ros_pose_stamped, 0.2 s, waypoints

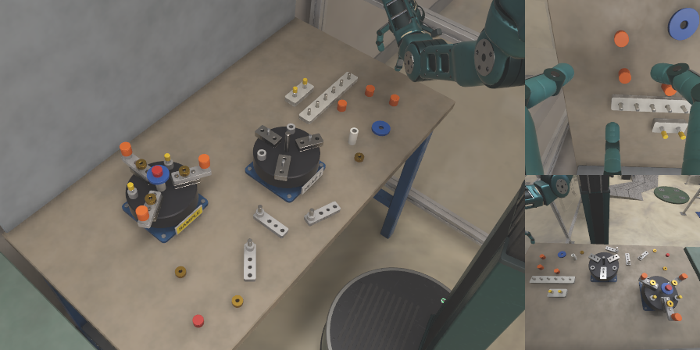R 351 -463 170, -1 0 -100, 63 77 0, 90, tips 0 -54 153, 46 27 153, -46 27 153. Camera 120 824 1221, 28 -53 -80, -88 -48 1
pose: {position: {x: 0.3513, y: -0.4635, z: 0.1697}, orientation: {x: -0.336, y: -0.942, z: 0.001, w: 0.003}}
gripper: {position: 0.0902}
thumb: {thumb_x: 0.0000, thumb_y: -0.0537, thumb_z: 0.1529}
index: {index_x: 0.0461, index_y: 0.0266, index_z: 0.1528}
middle: {middle_x: -0.0461, middle_y: 0.0266, middle_z: 0.1528}

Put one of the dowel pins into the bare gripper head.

pose: {position: {x: 0.3678, y: -0.4637, z: 0.1697}, orientation: {x: -0.276, y: -0.961, z: 0.000, w: 0.000}}
gripper: {position: 0.0908}
thumb: {thumb_x: 0.0000, thumb_y: -0.0535, thumb_z: 0.1529}
index: {index_x: 0.0467, index_y: 0.0265, index_z: 0.1528}
middle: {middle_x: -0.0467, middle_y: 0.0265, middle_z: 0.1528}
